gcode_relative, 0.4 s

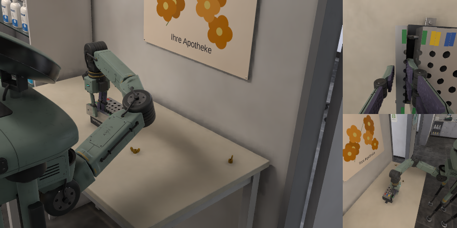R 632 390 85, 0 0 -100, 100 4 0, 19. Base. Camera -220 -927 837, 62 65 -44, 74 -67 4

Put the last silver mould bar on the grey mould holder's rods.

G91 G1 X-0.7 Y0.5 Z18.3 A0.0 B-0.2 C-0.1 S19.8
